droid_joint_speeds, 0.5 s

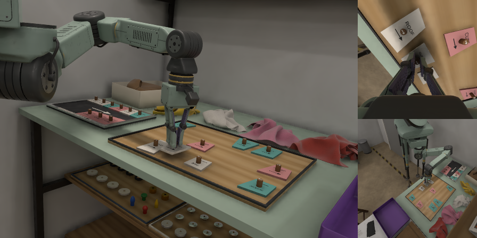R joints -63 107 82 130 72 85 23, 582 -28 56, 1 0 -100, 100 -1 1, 11. Torso joints 543. Base. Camera 248 -710 319, 43 86 -26, 90 -42 9

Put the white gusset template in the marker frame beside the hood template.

[-0.71, -0.11, -0.24, 0.14, -0.07, 0.19, 0.52, 0.94, 0.000, 0.000, 0.000, 0.000]
